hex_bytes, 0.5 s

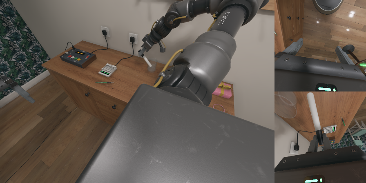R 27 404 657, -50 83 25, -45 0 -89, 18. L -347 270 137, 0 100 0, -45 0 -89, 110. Camera 611, 0 78 63, 100 0 0

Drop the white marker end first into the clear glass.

87A3B26B580E3FB7FFFF28008028008008007FF000
